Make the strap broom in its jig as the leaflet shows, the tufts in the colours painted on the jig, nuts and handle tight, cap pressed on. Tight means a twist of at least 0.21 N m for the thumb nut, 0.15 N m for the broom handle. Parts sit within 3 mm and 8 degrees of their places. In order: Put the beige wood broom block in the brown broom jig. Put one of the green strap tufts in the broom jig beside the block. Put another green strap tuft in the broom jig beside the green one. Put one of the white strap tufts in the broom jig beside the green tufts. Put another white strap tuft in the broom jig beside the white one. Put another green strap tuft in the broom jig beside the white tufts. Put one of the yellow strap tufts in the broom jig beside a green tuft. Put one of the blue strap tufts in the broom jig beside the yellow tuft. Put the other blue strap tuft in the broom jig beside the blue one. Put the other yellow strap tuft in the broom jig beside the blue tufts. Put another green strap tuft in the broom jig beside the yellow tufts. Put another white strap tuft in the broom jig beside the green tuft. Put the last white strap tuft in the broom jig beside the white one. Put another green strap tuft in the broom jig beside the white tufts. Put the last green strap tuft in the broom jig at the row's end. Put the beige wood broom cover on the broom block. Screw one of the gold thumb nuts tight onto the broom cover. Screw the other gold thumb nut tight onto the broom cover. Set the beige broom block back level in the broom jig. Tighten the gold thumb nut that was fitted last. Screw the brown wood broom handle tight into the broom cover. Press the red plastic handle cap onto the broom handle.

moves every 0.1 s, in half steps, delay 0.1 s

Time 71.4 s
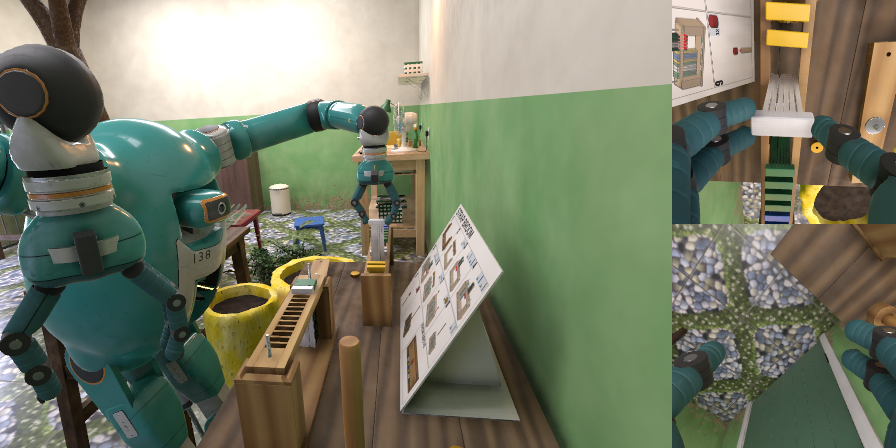C516 R444553330500600500581500558083t500449645i512550647m488550647e369489327 L521561487501600499401501516038t500527645i512473646m488472647e485500553

L495414496
L487418484
L470430461
L455454438
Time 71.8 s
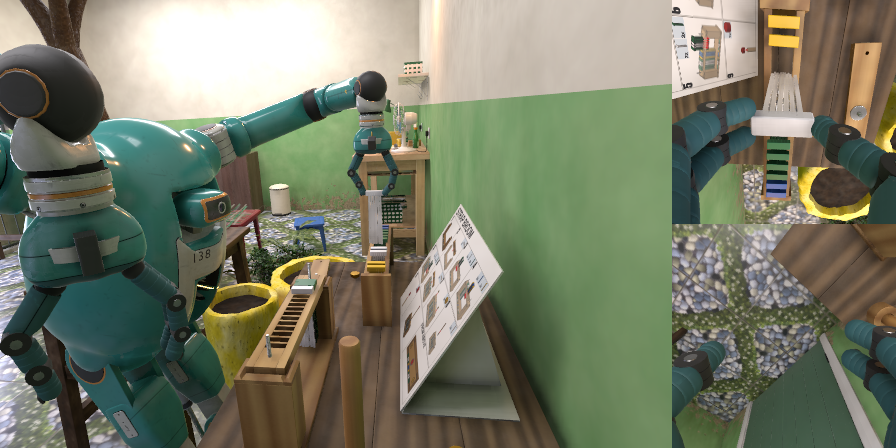C516 R444553330500600500581500558083t500449645i512550647m488550647e370489327 L518544483500600500401500516038t500527645i512473646m488472647e485494550

L445478425e514476454
L440494418
L438500414
L438502414498500499500
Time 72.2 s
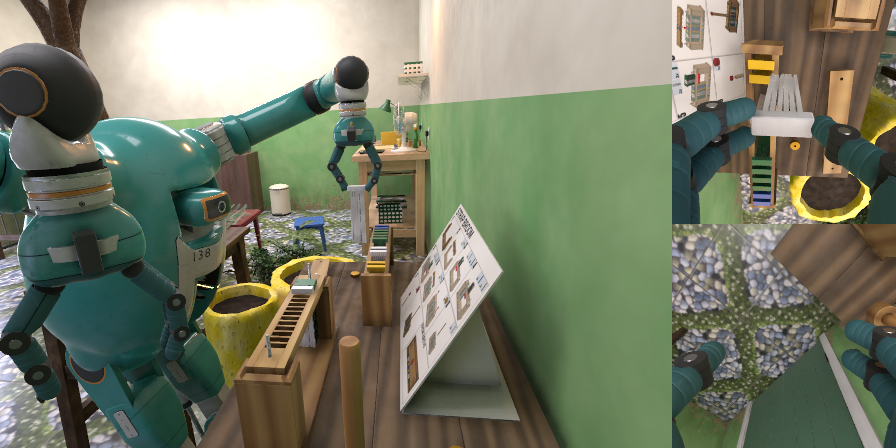C516 R444553330499600500581500558083t500449645i512550647m488550647e370489327 L505541466500600500401500516038t500527645i512473646m488472647e488490539

L438498414e515482430
L438496414
L438496414500500500500
L438492414
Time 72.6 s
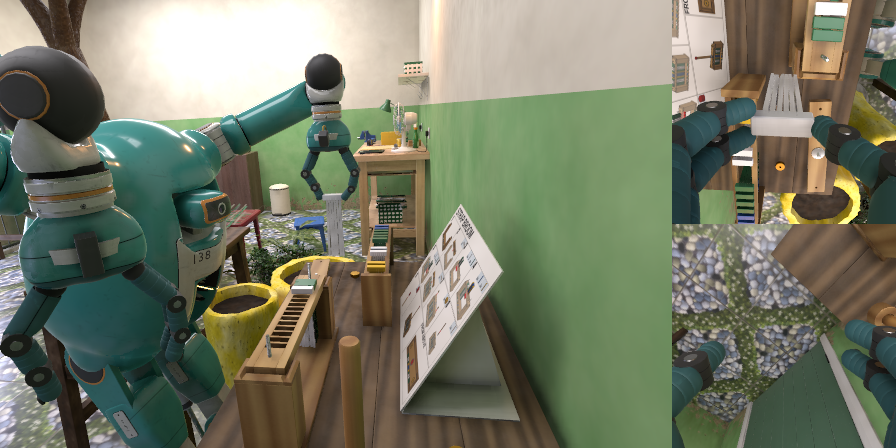C516 R444553330500600500581500558083t500449645i512550647m488550647e369489327 L491540448501600500401501516038t500527645i512473646m488472647e491487523

L438498414
L443506418e494486415
L448514430498500499500
L462524454
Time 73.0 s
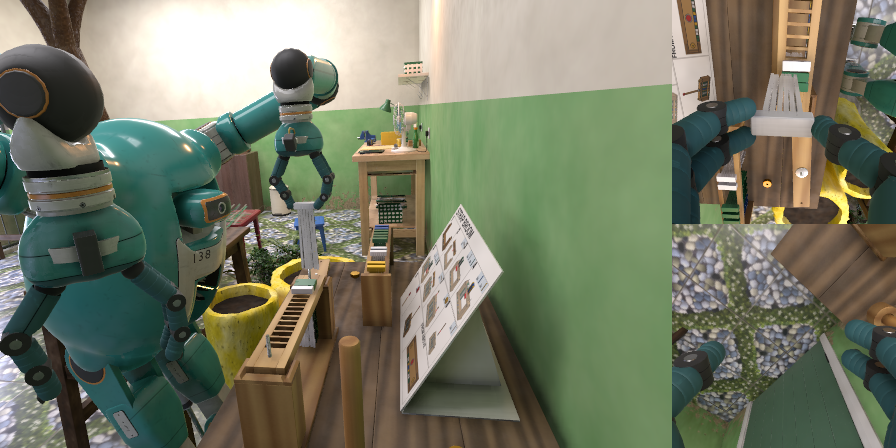C516 R444553330500600500581500558083t500449645i512550647m488550647e369489327 L479541431502600500401502516038t500527645i512473646m488472647e490484505

L479542478
L494542495
L499532502500502500500
L502518501
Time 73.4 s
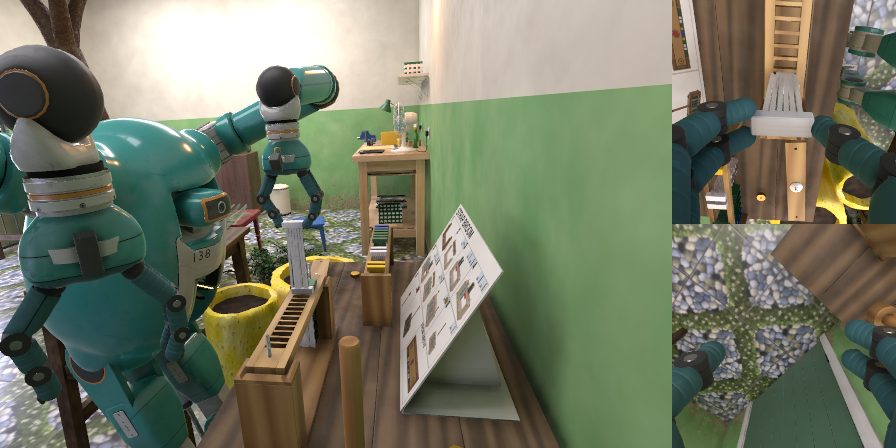C516 R444553330499600500581500558083t500449645i512550647m488550647e370489327 L476549428502600500401502516038t500527645i512473646m488472647e491487501

L500508500500500500500
hold
Lt500489497i500507499
hold
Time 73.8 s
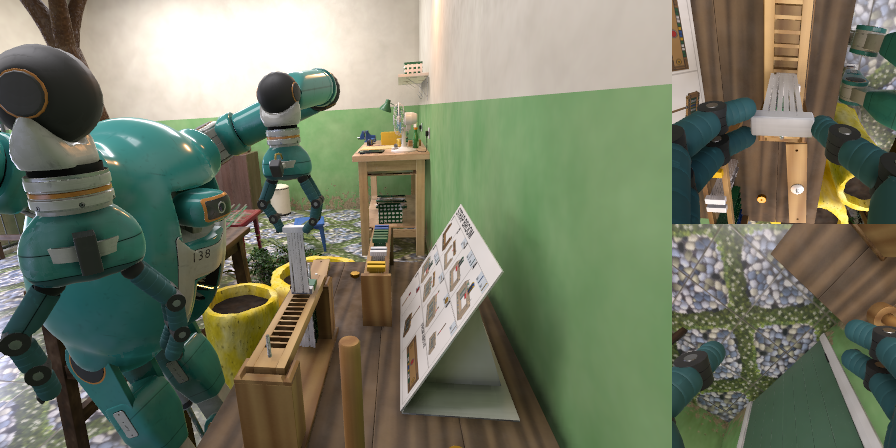C516 R444553330500600500581500558083t500449645i512550647m488550647e369489327 L476550428502600500401502516038t500527645i512473646m488472647e491488501

L502502501
L500508503503502500500
L500512503
L500512500
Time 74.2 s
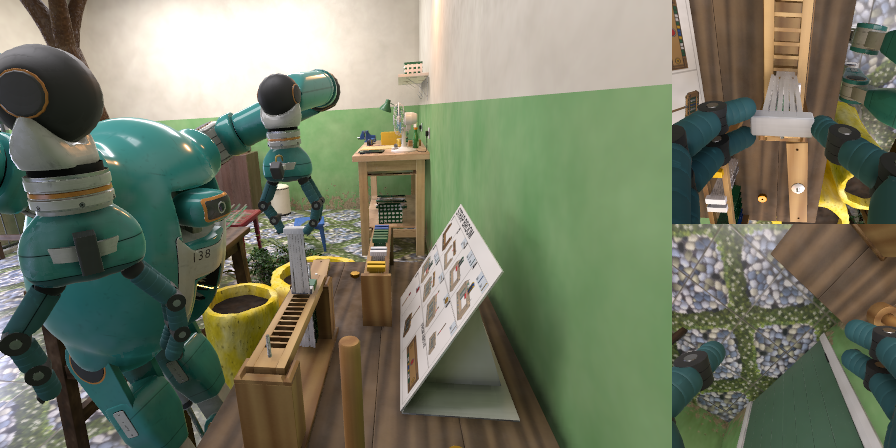C516 R444553330500600500581500558083t500449645i512550647m488550647e370489327 L476552429502600501401502517038t500527645i512473646m488472647e491489501

L501510498
hold
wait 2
L497504500
L497506500
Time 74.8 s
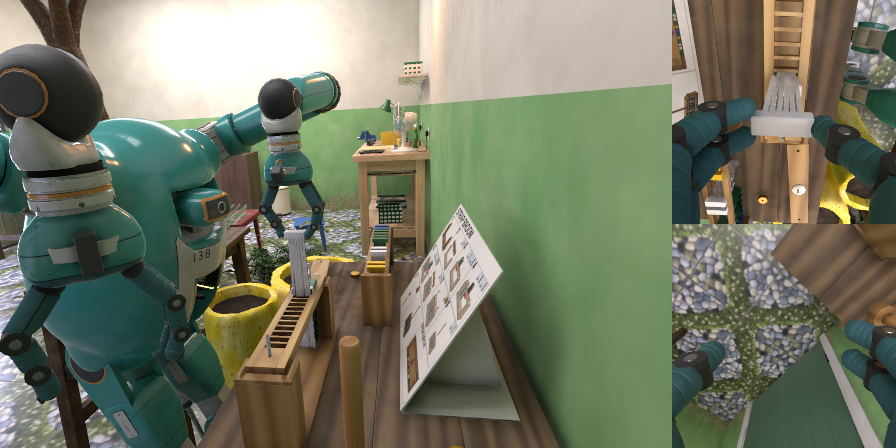C516 R444553330500600500581500558083t500449645i512550647m488550647e370489327 L476553429502600501401502517038t500527645i512473646m488472647e491489501

L497512500
L497518500502500501500
L499520502
L500522503
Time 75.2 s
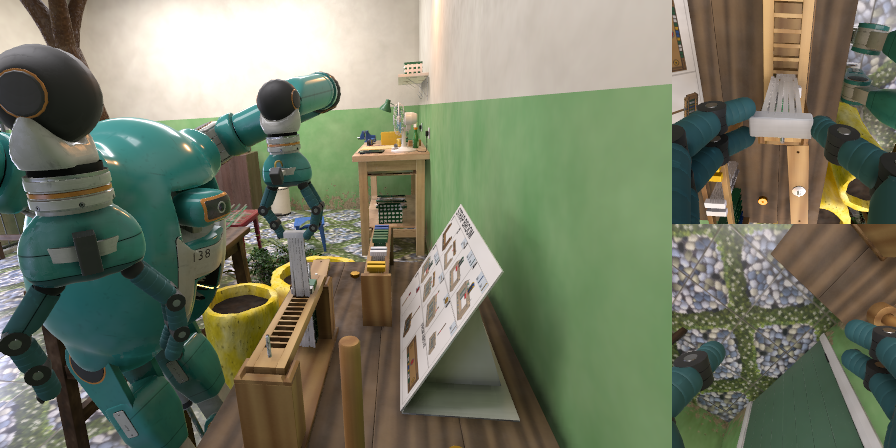C516 R444553330500600500581500558083t500449645i512550647m488550647e370489327 L476554428502600501401502517036t500526645i512473646m488472646e492490500

L500514503
Li500504499m500512498
L500502500t500493498i500504499m500512497
Lt500493499
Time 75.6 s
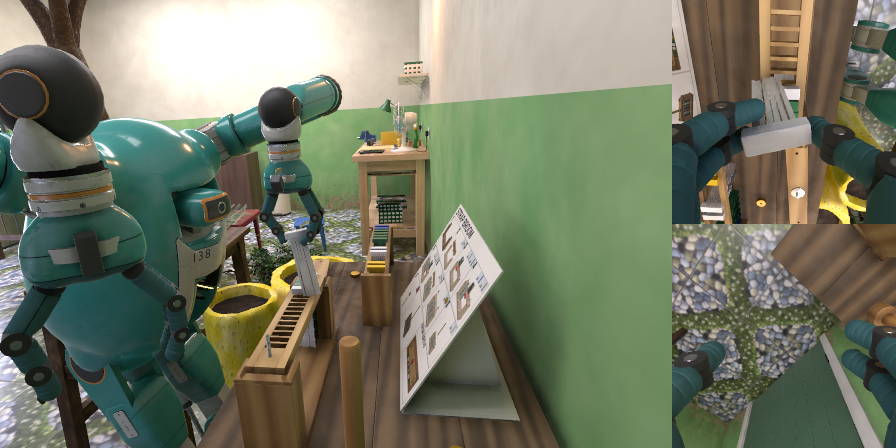C516 R444553330499600500581500558083t500449645i512550647m488550647e370489327 L476556429502600502401502517029t500522644i512479645m488473646e492491500

hold
L500496500i500502500
L500494500499502502500
L500494500500504503500t500492497m500513497
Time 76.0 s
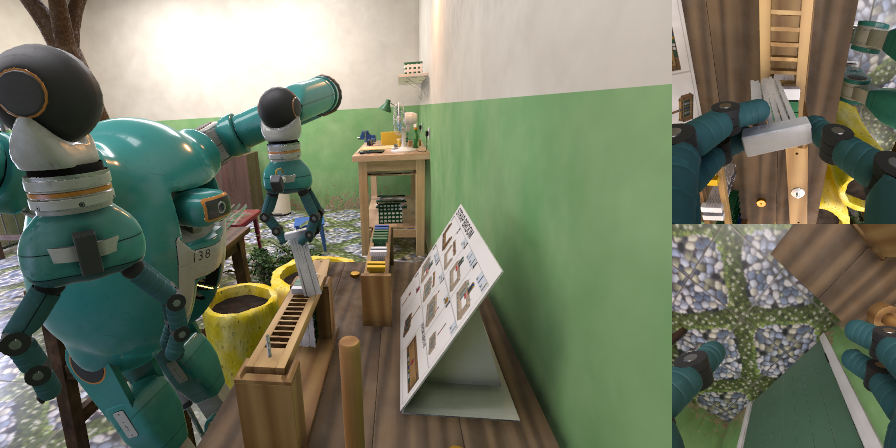C516 R444553330500600500581500558083t500449645i512550647m488550647e369489327 L476556429502600501401502517027t500522645i512483644m488473646e492491500

L500496500502506507500
L500498500502508507500
L500500500502510507500
L498500499502510507500
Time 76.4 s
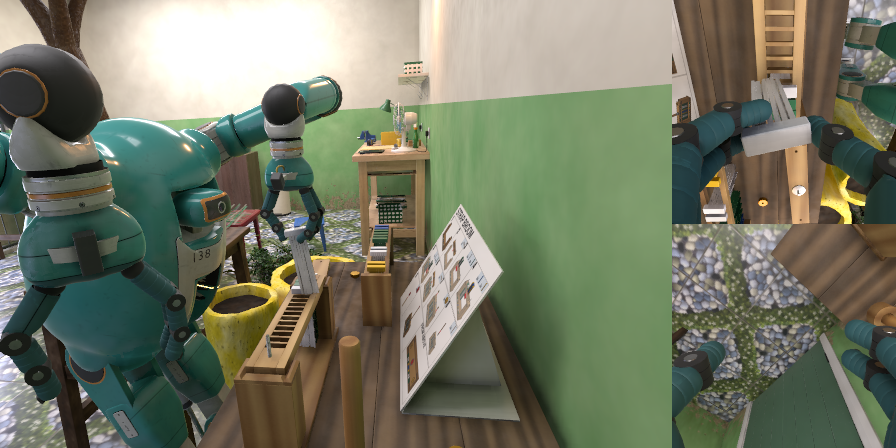C516 R444553330500600500581500558083t500449645i512550647m488550647e370489327 L476555429498600503403497522026t500522644i512484644m488473646e492492500

L498498499502508507500
L500498500502508507500
L501498498501508506500
L501500498499508507500
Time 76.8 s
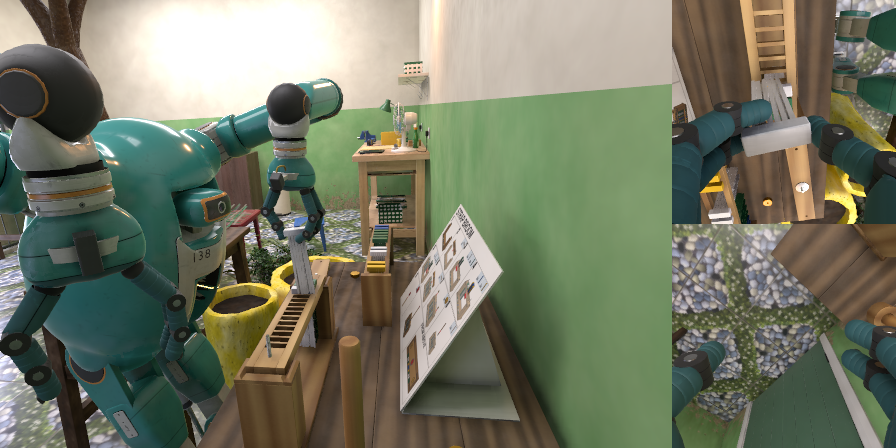C516 R444553330500600500581500558083t500449645i512550647m488550647e369489327 L475555429493600504404493528026t500522644i512484644m488473646e493493500

L500500500501508508500
L500500500502506507500
L500500500502506504500
L498500499
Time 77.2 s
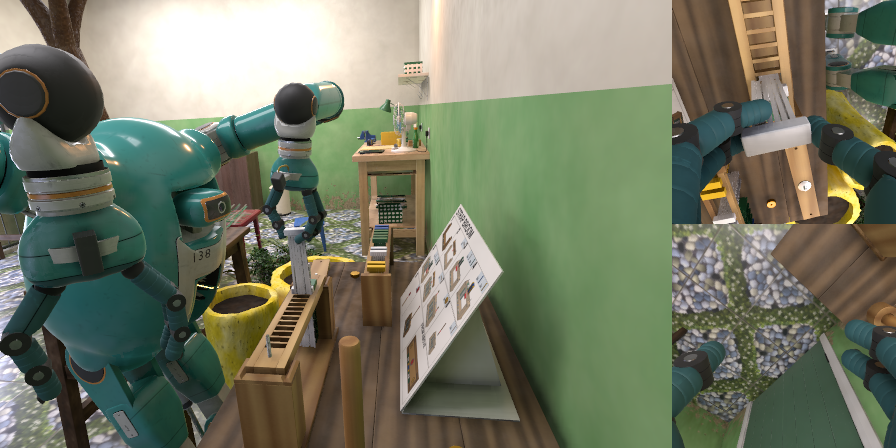C516 R444553330500600500581500558083t500449645i512550647m488550647e370489327 L475555429488599506407487533026t500522644i512484644m488473646e493495499

hold
hold
hold
L500504500
L497506500
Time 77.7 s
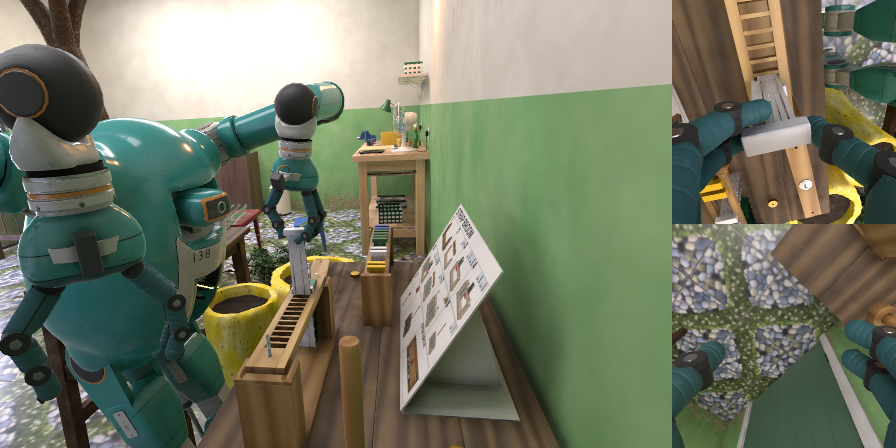C516 R444553330500600500581500558083t500449645i512550647m488550647e370489327 L475555428488599506407486534026t500522644i512484644m488473646e493495499

L497510500
L500508500
L500506500
hold
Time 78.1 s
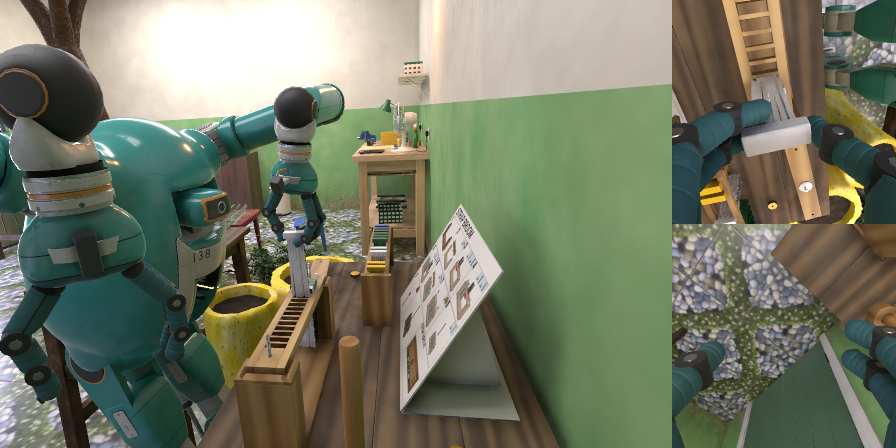C516 R444553330500600500581500558083t500449645i512550647m488550647e370489327 L475556428488599506407486534026t500522644i512484644m488473646e493496499

hold
hold
L500502500
L500506500
L500508500
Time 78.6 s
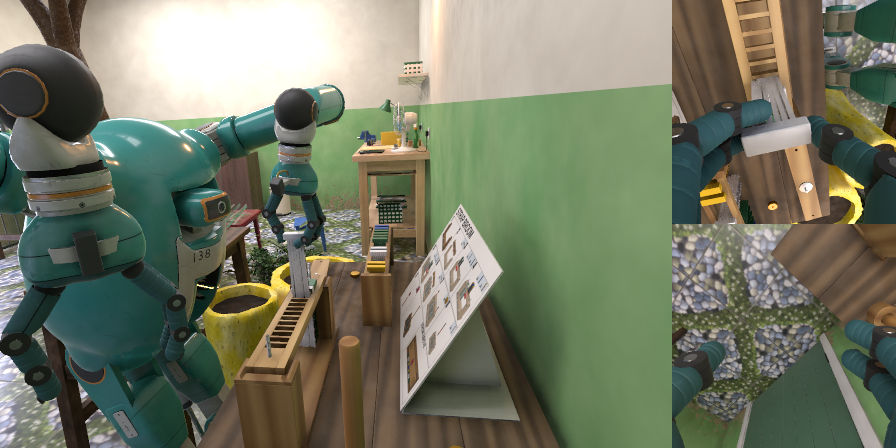C516 R444553330500600500581500558083t500449645i512550647m488550647e370489327 L475557428488599506407487534026t500522644i512484644m488473646e493497499

L500506500
L500504500
hold
hold
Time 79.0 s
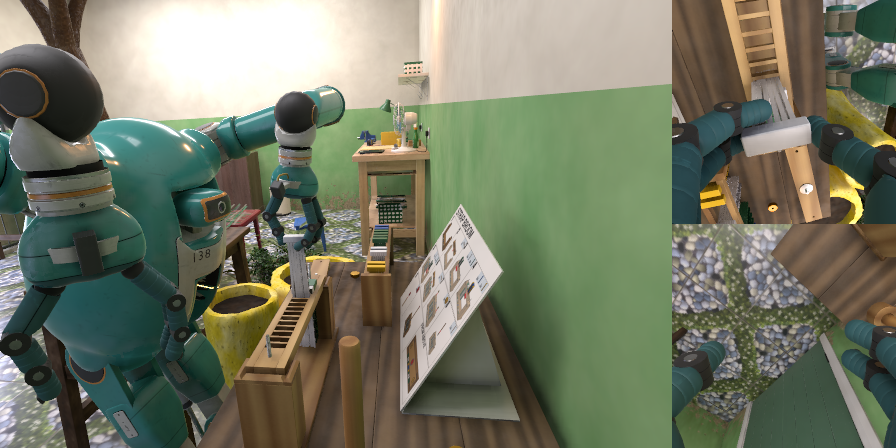C516 R444553330500600500581500558083t500449645i512550647m488550647e370489327 L475558428488599506407487534026t500522644i512484644m488473646e493497499

hold
L500508500
L500516500e501502498
L500528500
L500534500
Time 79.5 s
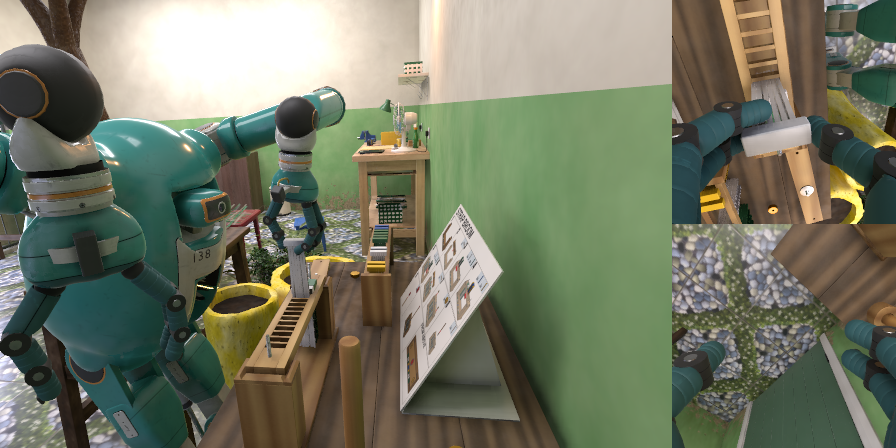C516 R444553330499600500581500558083t500449645i512550647m488550647e370489327 L475561428488599506407486534026t500522644i512484644m488473646e494498499

L500538500
L500538500
L500538500
L502536501
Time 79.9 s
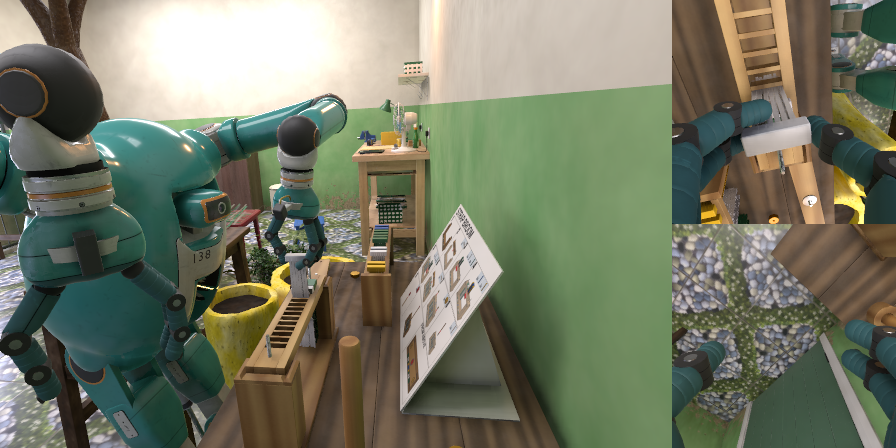C516 R444553330500600500581500558083t500449645i512550647m488550647e369489327 L475570428488599506407486534026t500522644i512484644m488473646e495503498

L500536500
L500536500
L500532500
L500526500
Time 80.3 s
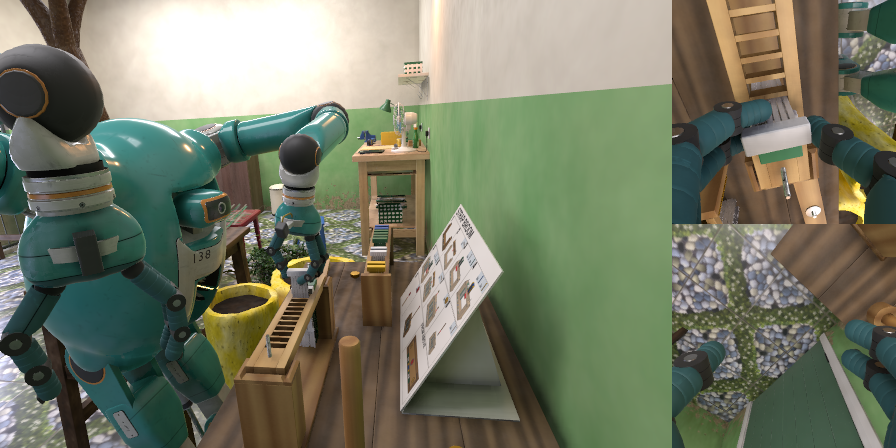C516 R444553330500600500581500558083t500449645i512550647m488550647e369489327 L475576428488599506407486534026t500522644i512484644m488473646e495506498

L500518500
L500514500
hold
hold
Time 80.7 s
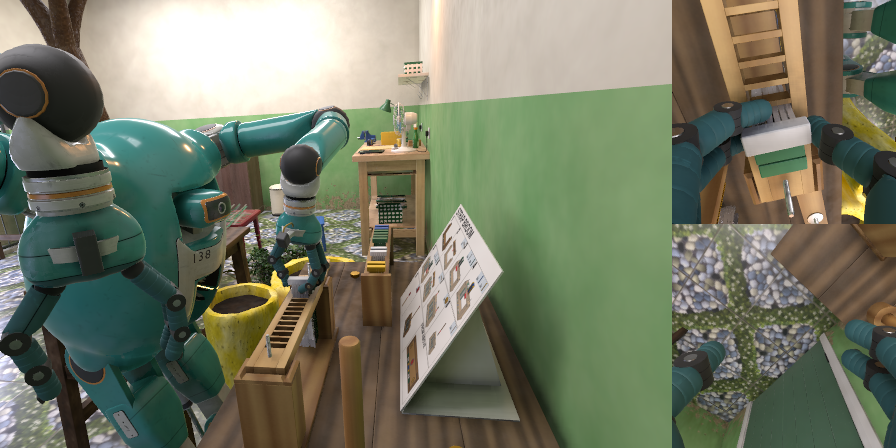C516 R444553330500600500581500558083t500449645i512550647m488550647e369489327 L475580428488599506407486534026t500522644i512484644m488473646e496509497

L500500500
hold
Lt500494499m500511498
Lt500498500m500504500
Lt500501500i500499500m500499500
Lt500502500i500498500m500498500
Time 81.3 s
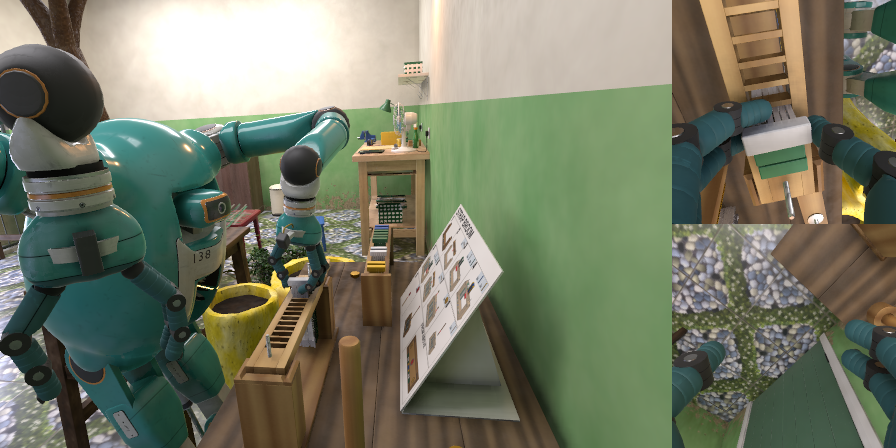C516 R444553330500600500581500558083t500449645i512550647m488550647e369489327 L475580428488599506407487534028t500523645i512484644m488473647e496509497

Lt500503499i500496500m500497499
Lt500504499i500495500m500496499
Lt500512500i500484501m500488499
Lt500512501i500484502m500490500
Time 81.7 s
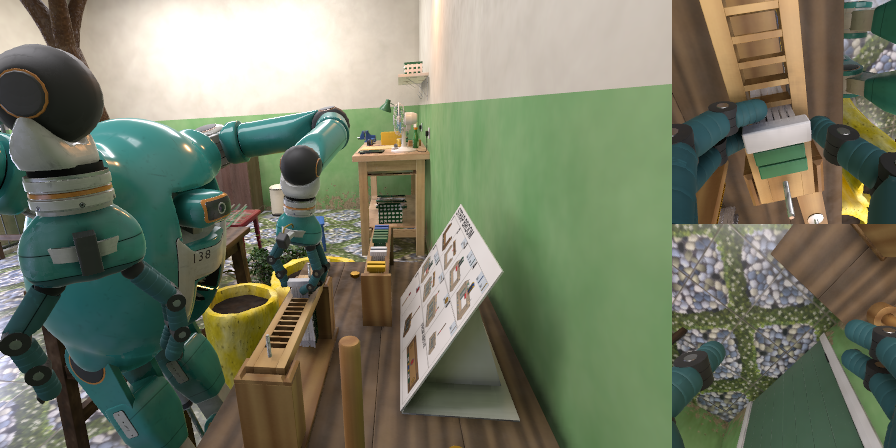C516 R444553330500600500581500558083t500449645i512550647m488550647e369489327 L475580428488599506407487534035t500526644i512479645m488469646e496509497

hold
Lt500505501i500493501m500499501
Lm500502500
Li500498500
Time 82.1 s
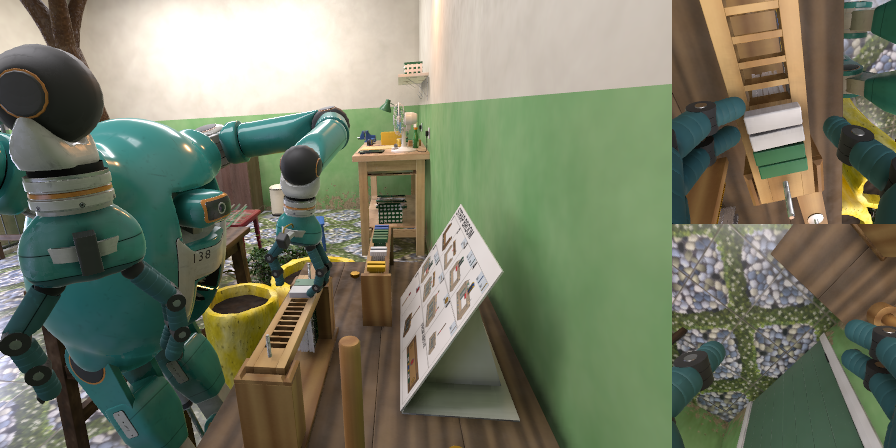C516 R444553330500600500581500558083t500449645i512550647m488550647e369489327 L475580428488599506407487534057t500537646i512465646m488461647e496509497

hold
Lm500501500
hold
hold
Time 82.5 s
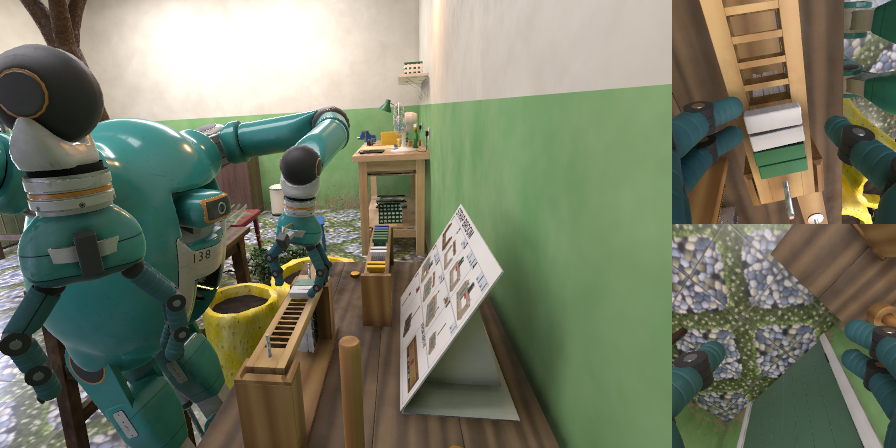C516 R444553330500600500581500558083t500449645i512550647m488550647e369489327 L475580428488599506407487534057t500538646i512464646m488463646e496509497

L500492500
L500480500
L502460501e497472503
L505448507
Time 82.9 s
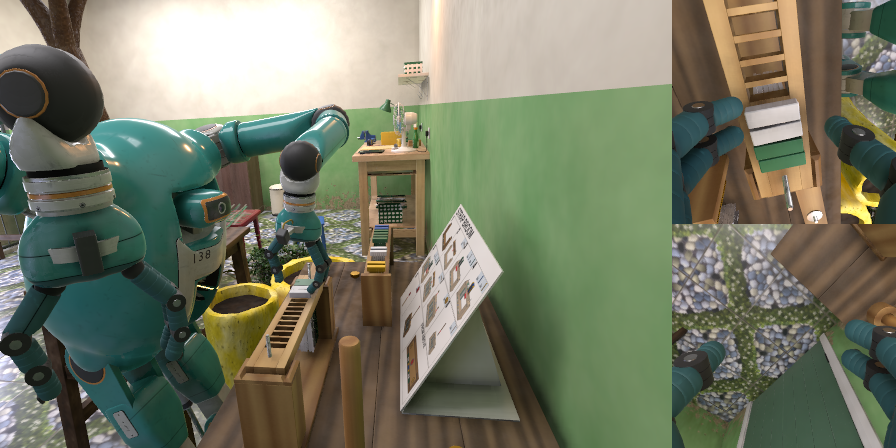C516 R444553330500600500581500558083t500449645i512550647m488550647e369489327 L475578429488599506407486534057t500538646i512464646m488463646e496508498

L518452532
L532466559498496499500
L543484581500494497500
L545498590500494497500
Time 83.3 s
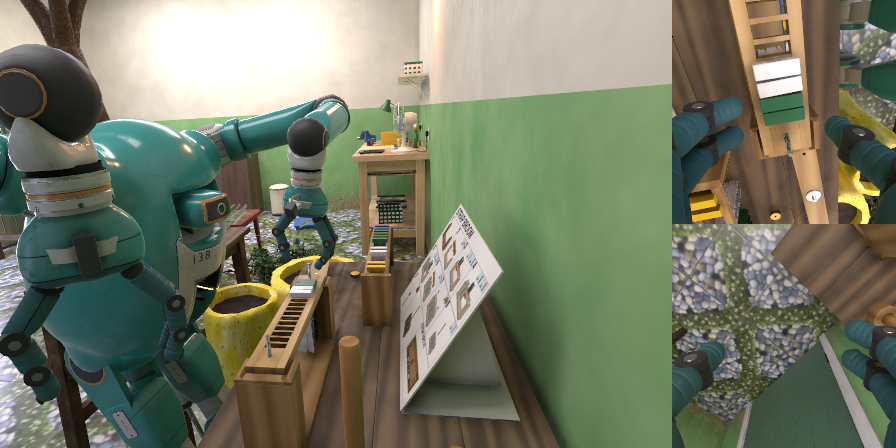C516 R444553330500600500581500558083t500449645i512550647m488550647e369489327 L481568440489599505406488532057t500538646i512464646m488463646e496502510

L547502594500494497500e494494597
L549502593498496496500
L550502591498496496500
L549504588500494497500
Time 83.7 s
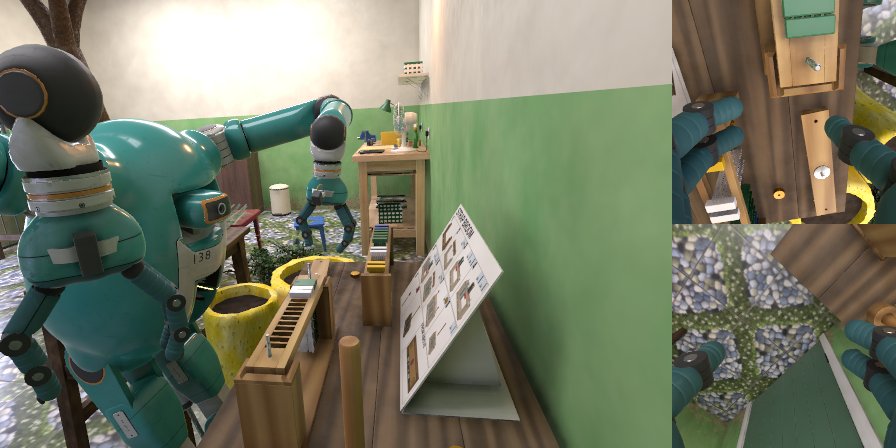C516 R444553330500600500581500558083t500449645i512550647m488550647e369489327 L492569459491600503405491529057t500538646i512464646m488463646e494502532

L551504590501494496500
L548502590501494496500e469494577
L547502592498494496500
L548502590498494496500
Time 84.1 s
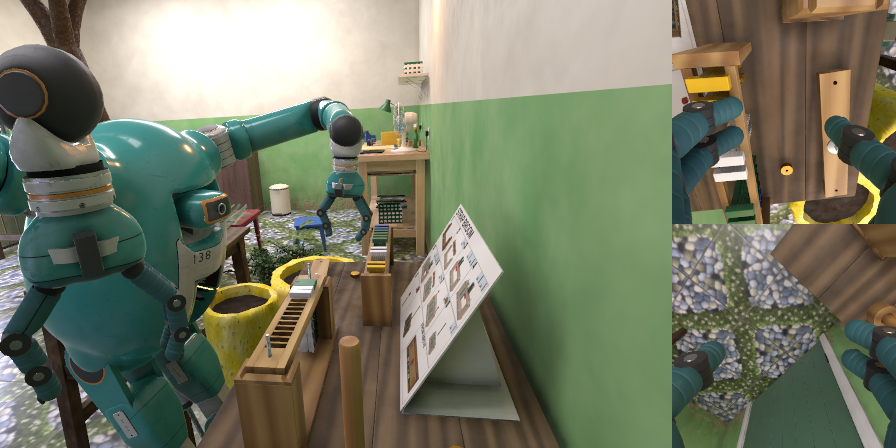C516 R444553330500600500581500558083t500449645i512550647m488550647e369489327 L501569476494600502403493525057t500538646i512464646m488463646e490502545

L551506593501494496500
L553506594501494496500
L551504593500494497500e460498553
L548500590498494496500
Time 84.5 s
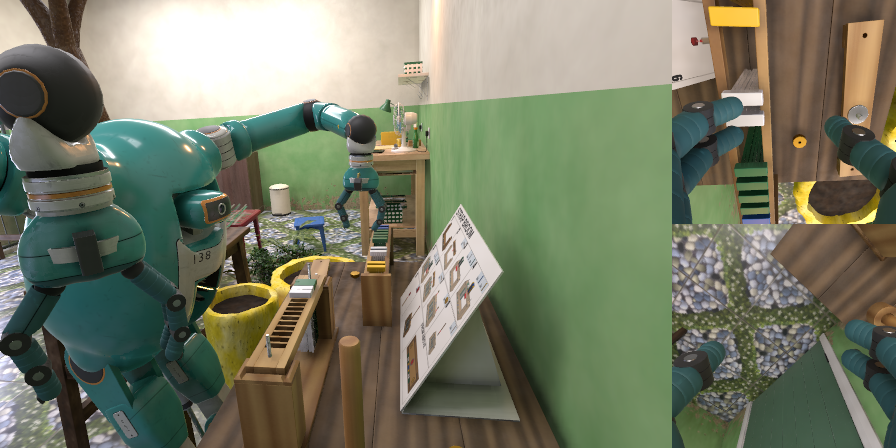C516 R444553330500600500581500558083t500449645i512550647m488550647e369489327 L514571498497600501402496520057t500538646i512464646m488463646e479502562

L548502590499494494500
L548510587499496494500
L540524571500496497500
L528542551
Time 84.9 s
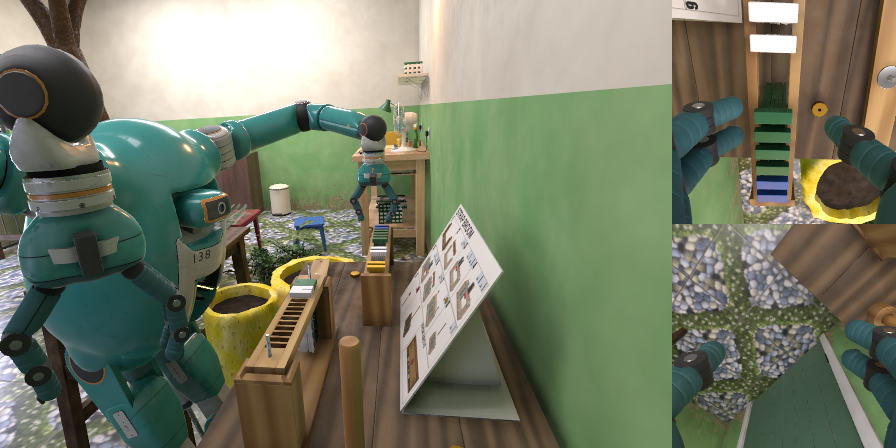C516 R444553330500600500581500558083t500449645i512550647m488550647e369489327 L524573516499600499401499517057t500538646i512464646m488463646e473503570

L514554527501498498500
L504554508
L498548499e505510497
L500542497
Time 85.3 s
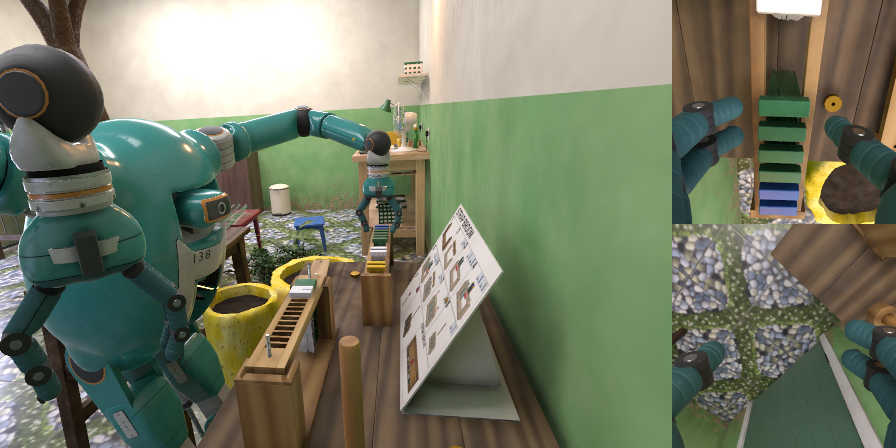C516 R444553330500600500581500558083t500449645i512550647m488550647e369489327 L526584520500600500401500516057t500538646i512464646m488463646e474507570

L500530497
L497524500
L499510502
hold
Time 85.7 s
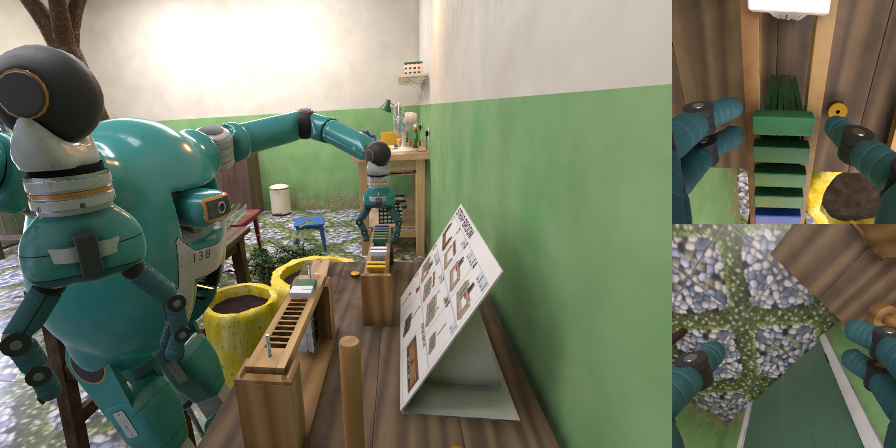C516 R444553330500600500581500558083t500449645i512550647m488550647e370489327 L526589520500600500401500516057t500538646i512464646m488463646e475509569

hold
hold
Lt500495500i500505500m500505500
hold
Lt500495500i500505500m500505500
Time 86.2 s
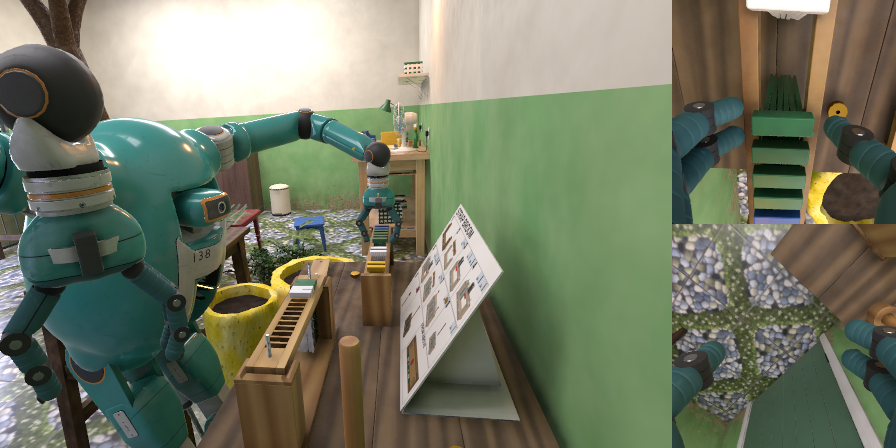C516 R444553330500600500581500558083t500449645i512550647m488550647e370489327 L526589520500600500401500516052t500535646i512466646m488466646e475509570

Lt500495500i500505500m500505500
Lt500494500i500505500m500505500
Lt500494500i500505500m500505500
Lt500494500i500499500m500499500
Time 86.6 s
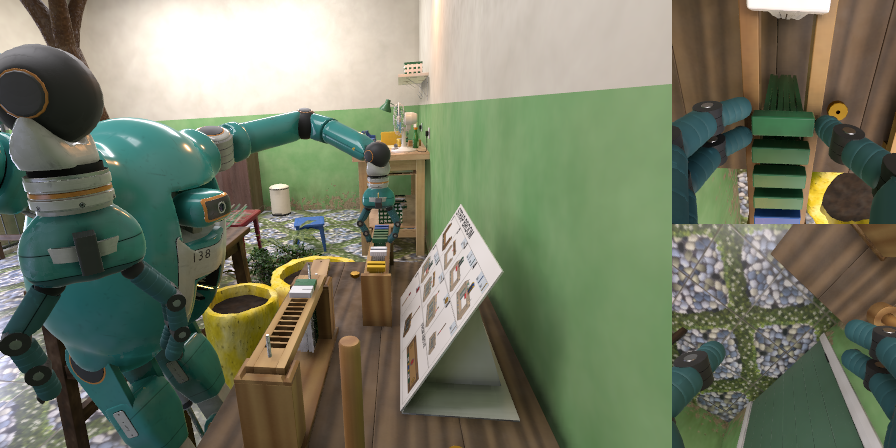C516 R444553330500600500581500558083t500449645i512550647m488550647e369489327 L526589520500600500401500516042t500529646i512470647m488470647e475509570

L498500499t500499500i500501500m500501500
Lt500496498i500504499m500504499
Lt500492497i500509498m500508498
Lt500489497i500511498m500511498
hold
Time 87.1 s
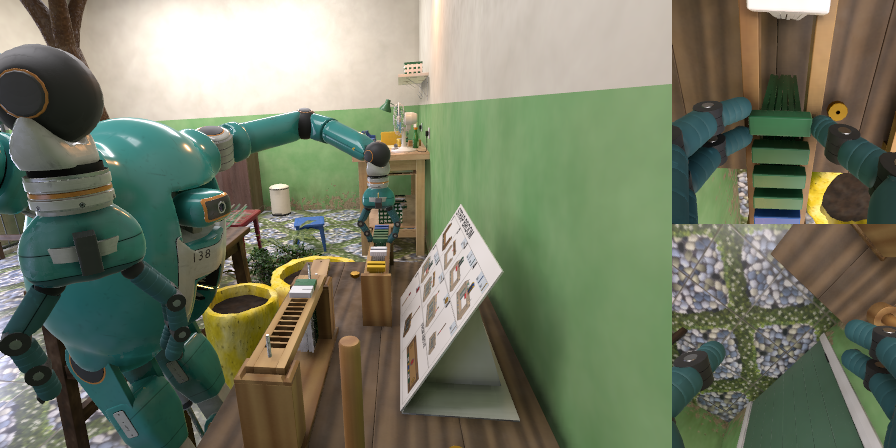C516 R444553330500600500581500558083t500449645i512550647m488550647e370489327 L526589519500600500401500516039t500526645i512470647m488470646e475509569

hold
hold
L500492500
L498482499
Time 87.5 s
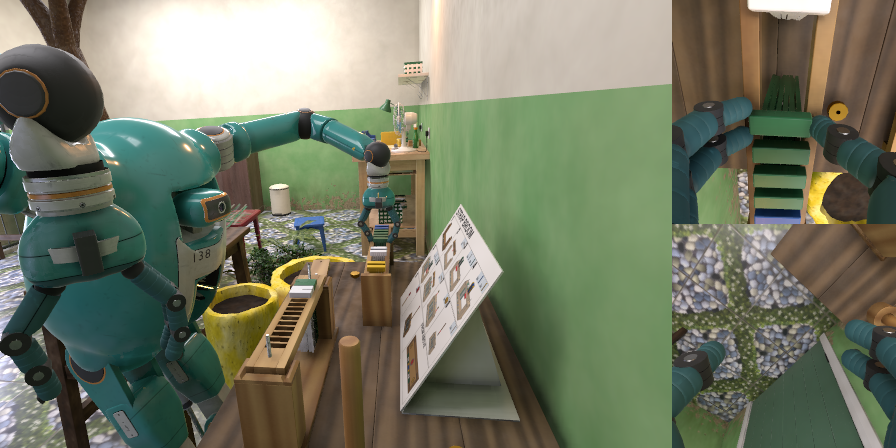C516 R444553330500600500581500558083t500449645i512550647m488550647e370489327 L526589519500600500401500516038t500526645i512471647m488471647e475508569

L500474500
L499468502
L500452500
L500436500
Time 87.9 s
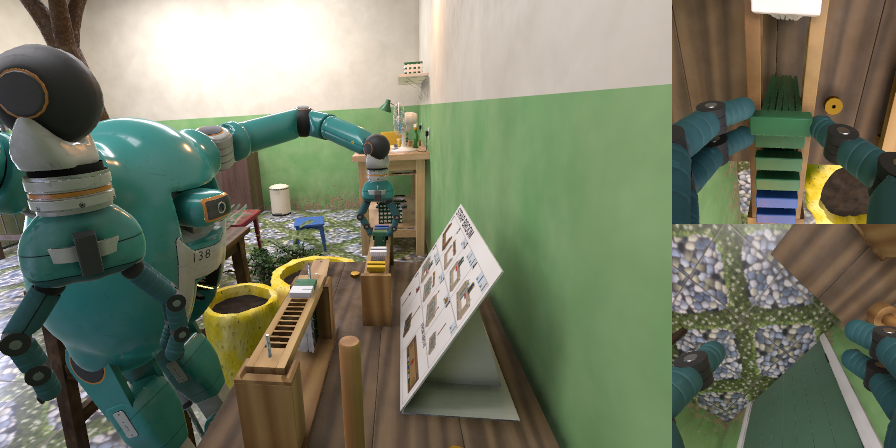C516 R444553330500600500581500558083t500449645i512550647m488550647e370489327 L525583520500600500401500516038t500526645i512472647m488471647e474507570

L499422502
L499414502
L500410500
L500412497
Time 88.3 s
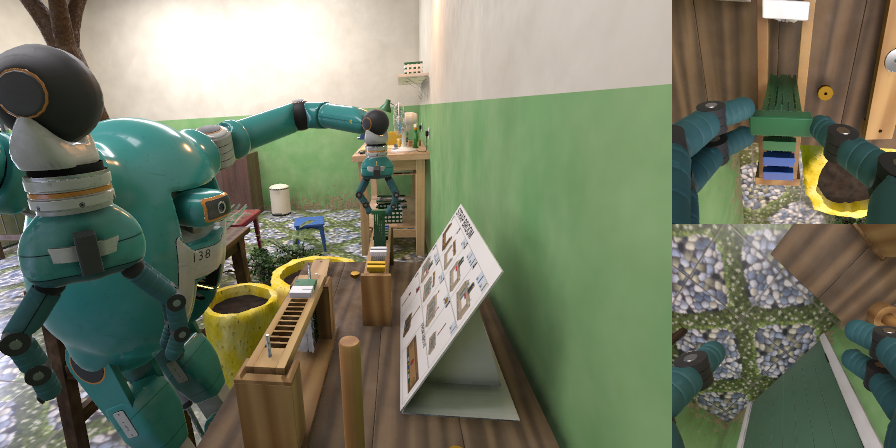C516 R444553330500600500581500558083t500449645i512550647m488550647e369489327 L525566520500600500401500516038t500526645i512472647m488471647e471502571

L498412496e496470492
L496414489
L485426467
L471450446
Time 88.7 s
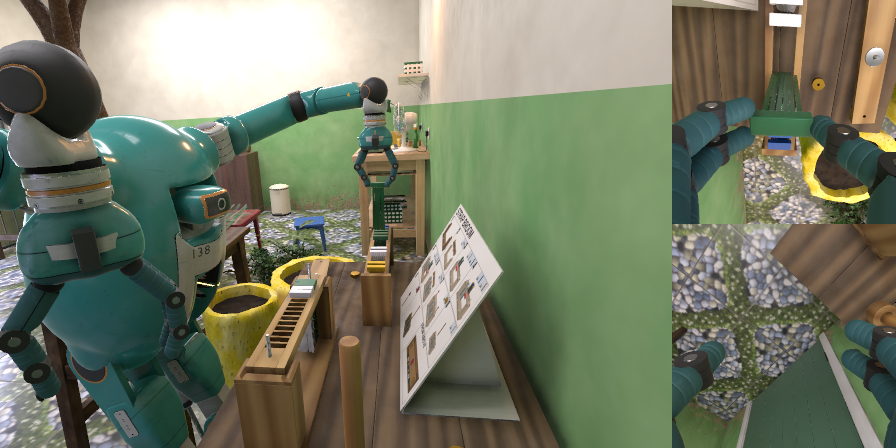C516 R444553330499600500581500558083t500449645i512550647m488550647e370488327 L524546516500600500401500516038t500526645i512472647m488471647e471495569

L465464426
L458484415e522484469
L451496407500500500500
L450498409
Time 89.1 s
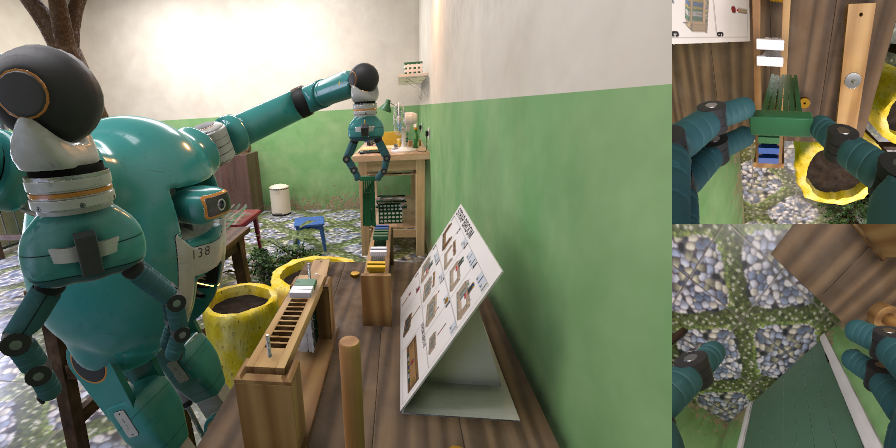C516 R444553330499600500581500558083t500449645i512550647m488550647e370488327 L515541499500600500401500516038t500526645i512472647m488471647e476492562

L451500407
L451500404e534484445
L451500404
L451500407500500500500
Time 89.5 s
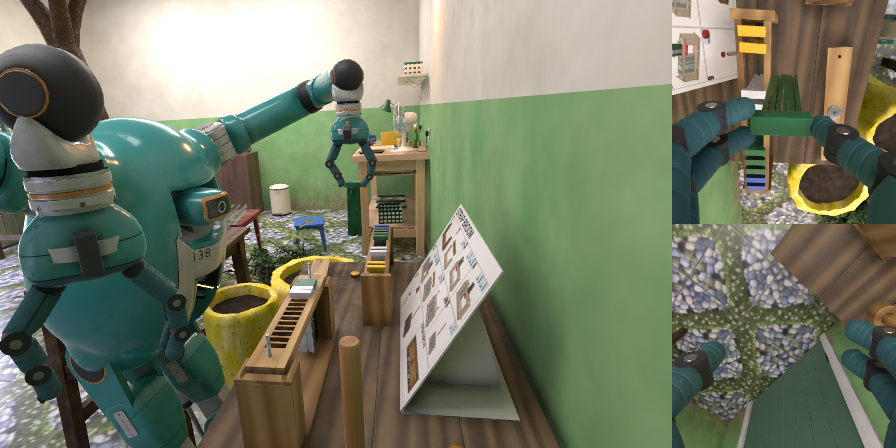C516 R444554330499600500581501558083t500449645i512550647m488550647e370490327 L504542479500600501401500516038t500526645i512472647m488471647e483490550

L454488407
L453502408500500500500e524482422
L453502406
L451498404
